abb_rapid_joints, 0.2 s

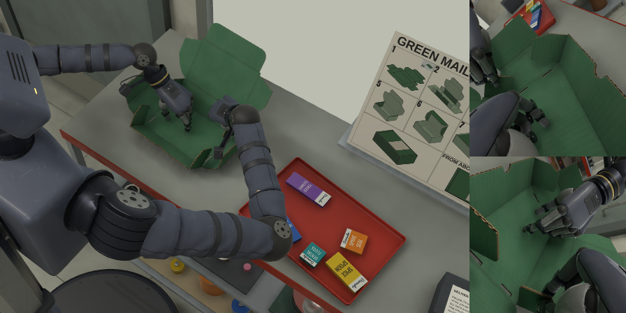R joints 47 38 -60 95 66 -50 -51, 570 -94 65, 44 -2 -90, 5 100 0, 0, tips 14 39 124, 17 50 125, 6 45 63, -10 42 56, -22 42 51. L joints 53 30 -70 81 87 -59 -51, 518 51 17, 1 -1 -100, -1 100 -1, 34, tips 14 -13 124, 15 -80 125, 6 -44 72, -10 -40 64, -21 -40 58. Torso joints 735. Base. Camera -229 -676 1370, 46 32 -83, 58 -81 1
T_ROB_R: MoveAbsJ [47.4,37.7,-60.3,95.3,66.4,-49.9,-51.1], vmax, fine, tool0;
T_ROB_R: g_MoveTo 0.0;
T_ROB_R: Set_thumb [13.8,39.0,123.6];
T_ROB_R: Set_index [16.8,50.4,125.2];
T_ROB_R: Set_middle [6.3,44.9,62.9];
T_ROB_R: Set_ring [-9.9,42.1,56.2];
T_ROB_R: Set_little [-21.8,42.0,50.6];
T_ROB_L: MoveAbsJ [53.1,29.6,-69.5,81.3,86.9,-59.1,-51.3], vmax, fine, tool0;
T_ROB_L: g_MoveTo 34.3;
T_ROB_L: Set_thumb [14.3,-12.8,123.8];
T_ROB_L: Set_index [15.3,-80.3,125.1];
T_ROB_L: Set_middle [6.2,-43.9,71.8];
T_ROB_L: Set_ring [-9.7,-40.2,64.2];
T_ROB_L: Set_little [-21.4,-39.8,57.7];
Set_torso [734.9];
Set_base [0.0,0.0,0.0];

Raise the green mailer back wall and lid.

T_ROB_R: MoveAbsJ [46.5,38.5,-61.3,97.1,65.8,-49.5,-49.5], vmax, fine, tool0;
T_ROB_R: Set_thumb [19.1,70.4,107.6];
T_ROB_R: Set_index [23.6,17.9,105.6];
T_ROB_R: Set_middle [6.3,44.9,62.8];
T_ROB_R: Set_ring [-10.4,41.6,56.9];
T_ROB_R: Set_little [-21.5,42.0,50.5];
T_ROB_L: MoveAbsJ [51.6,29.0,-69.9,78.6,87.2,-58.3,-53.8], vmax, fine, tool0;
T_ROB_L: g_MoveTo 19.3;
T_ROB_L: Set_thumb [15.3,-16.8,123.8];
T_ROB_L: Set_index [15.4,-78.4,125.1];
T_ROB_L: Set_middle [6.2,-43.8,71.7];
T_ROB_L: Set_ring [-9.7,-41.0,63.4];
T_ROB_L: Set_little [-20.8,-39.8,58.0];
Set_torso [732.6];
